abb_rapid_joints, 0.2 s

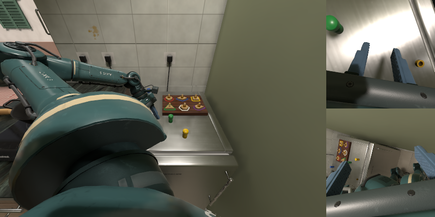R joints 31 132 44 97 -27 99 -126, 187 -237 580, 60 31 -74, -2 -92 -40, 110. L joints 62 121 -87 115 -51 58 -86, 246 459 71, 25 -46 -85, -88 -47 -1, 38. Torso joints 379. Base. Head 60 38. Camera 72 75 469, 39 68 -62, 87 -50 0
T_ROB_R: MoveAbsJ [30.6,131.7,44.3,96.6,-27.4,98.5,-125.6], vmax, fine, tool0;
T_ROB_R: g_MoveTo 110.0;
T_ROB_L: MoveAbsJ [62.3,121.2,-86.6,115.4,-50.7,57.6,-85.7], vmax, fine, tool0;
T_ROB_L: g_MoveTo 37.6;
Set_torso [378.7];
Set_base [0.0,0.0,0.0];
Set_head [60.0,38.1];

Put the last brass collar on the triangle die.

T_ROB_L: MoveAbsJ [63.8,125.8,-90.7,118.8,-52.9,64.4,-100.2], vmax, fine, tool0;
Set_base [-0.1,-0.1,0.0];
